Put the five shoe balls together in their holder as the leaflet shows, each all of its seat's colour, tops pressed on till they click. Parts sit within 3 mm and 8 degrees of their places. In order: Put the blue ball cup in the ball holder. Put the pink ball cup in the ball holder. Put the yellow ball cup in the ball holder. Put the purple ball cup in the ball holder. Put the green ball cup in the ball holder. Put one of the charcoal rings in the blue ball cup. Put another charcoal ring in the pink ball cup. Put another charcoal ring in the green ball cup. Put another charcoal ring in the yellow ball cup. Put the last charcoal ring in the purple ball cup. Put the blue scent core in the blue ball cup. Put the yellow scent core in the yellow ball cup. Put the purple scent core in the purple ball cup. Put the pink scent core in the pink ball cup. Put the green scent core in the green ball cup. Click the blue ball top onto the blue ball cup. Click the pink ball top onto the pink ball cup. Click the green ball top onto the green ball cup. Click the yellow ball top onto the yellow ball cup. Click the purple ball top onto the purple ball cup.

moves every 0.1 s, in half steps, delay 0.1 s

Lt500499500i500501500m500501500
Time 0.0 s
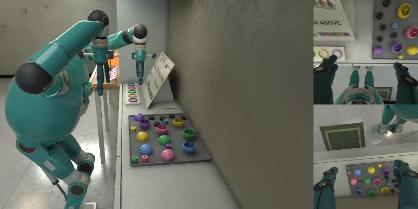C522 R450565463500600500491500600126t500425646i512574647m488574647e415542407 L480580543500600500509500400126t500575645i512426647m488426647e460535614

R501504497 L502502499500498500500t500491500i500509500m500509500
R501512493500502500500e494508496 L505504498500496500500t500488500i500512500m500512500
R501516488500504500500e489510494 L508506494500494500500t500489500i500511500m500511500
R500516487500504500500e488512492 L508506494500492500500t500492500i500511500m500511500
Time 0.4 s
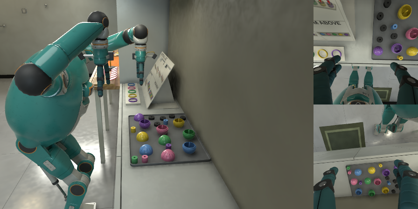C522 R450567461500600500492500600126t500425646i512574647m488574647e414544406 L481581542500600500512500401109t500564646i512437647m488437647e460535613

R500516487500504500500e490514493 L506506495500492500500t500493500i500511500m500511500
R501528478500506500500e486526489 L514510492500488500500t500494500i500511500m500511500
R504548461500512500500e476548480 L525520482500478500500t500494500i500511500m500511500
R504560446500516500500e461554478 L532526474500470500500t500494500i500511500m500511500
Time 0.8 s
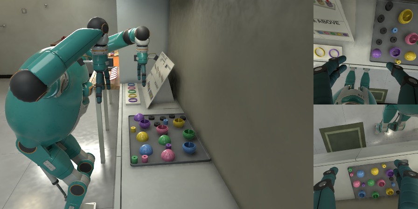C522 R450574456500600500498500600126t500425646i512574647m488574647e410551403 L485583540500600500523500403089t500556646i512450647m488450647e461536610

R501560436500518500500e451556479 L534530473500468500500t500493500i500510500m500510500
R493552433500520500500e439546482 L535526475499466498500t500492500i500504500m500504500
R485546428498522501500e429540484 L537526474500466500500t500491500i500504500m500504500
R480536423497520499500e427534489 L536526473500466500500t500491500
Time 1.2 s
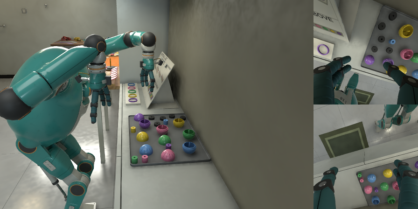C522 R449586441500600500514500599126t500425646i512574647m488574647e397561399 L493590534499600500547500412072t500548646i512458647m488458647e463539602

R479528421499520498500e428524496 L535526471499468498500t500498500i500505500m500505500
R478518433500518500500e438512500 L536528473499468498500i500501500m500501500
R480506452498512501500e456506500 L536528473500466500500t500497499i500502499m500502499
R486500474498508501500e474500501 L537528474500466500500t500488498i500507499m500507499
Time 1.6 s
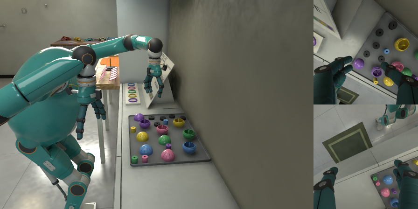C522 R444590426500600500526500597126t500425646i512574647m488574647e384565399 L501596528499600500568500427066t500544646i512461647m488461647e464543592

R493502490 L538528474501466497500t500499500i500500499m500500499
L538526474501468497500t500501500i500497500m500497500
L535524475499470498500
L527522481500474500500t500501500
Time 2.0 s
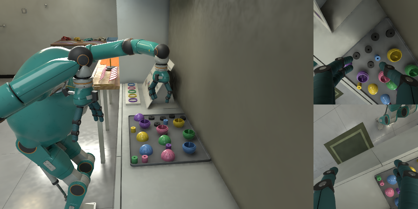C522 R443590425500600500528500596126t500425646i512574647m488574647e382565399 L509602522500600500584500446063t500541645i512461646m488461646e463547581

L518516487500482500500
L510510493499490498500
hold
hold
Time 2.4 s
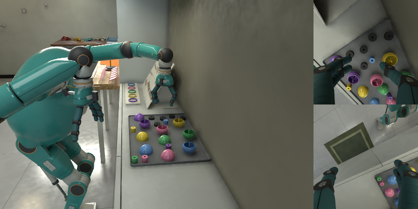C522 R443590425500600500528500596126t500425646i512574647m488574647e382565399 L511604520500600500589500454064t500541645i512460646m488460646e462549577

L500500500500500500500
hold
L500500500
B500499500
B501496500
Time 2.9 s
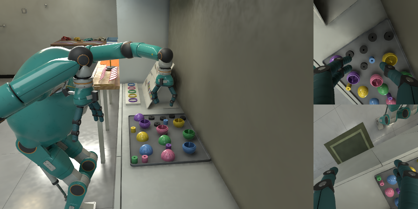C522 R443590425500600500528500596126t500425646i512574647m488574647e382565399 L512604520500600500589500454064t500541645i512460646m488460646e462549577

B502492501
B502488501
B503484502
B504481502
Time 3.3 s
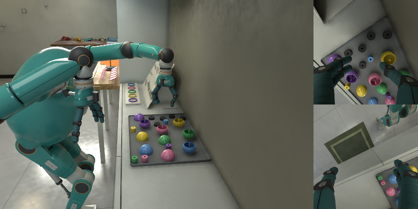C522 R445590421500600500527500596126t500425646i512574647m488574647e384565394 L513604517500600500589500454064t500541645i512460646m488460646e464549572

R502500499 B504478502
B505474502
B505471503
B506469503
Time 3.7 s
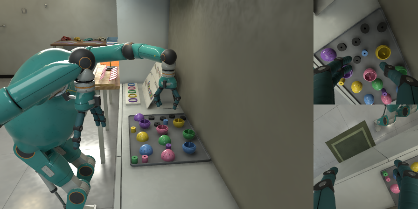C522 R449590412500600500527500596126t500425646i512574647m488574647e389565383 L516604508500600500589500455064t500541645i512460646m488460646e467549562

B506467503
B507465504
B507464504
B507463504
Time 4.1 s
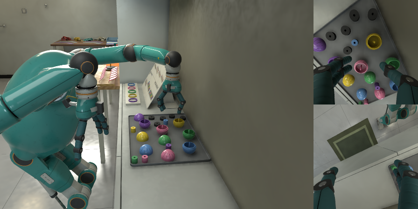C522 R455590398500600500526500597126t500425646i512574647m488574647e395565368 L520604494500600500590500456064t500541645i512460646m488460646e471549548

B507463503
B507463503
B507463504
B507464504
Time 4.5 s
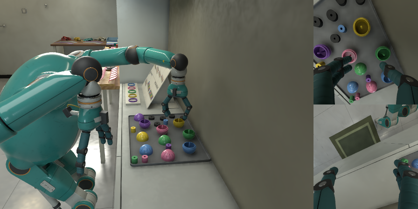C522 R461590382500600500525500597126t500425646i512574647m488574647e401565352 L526604480500600500590500457064t500541645i512460646m488460646e475549533

B507466503
B506468503
B506469503
B505472503
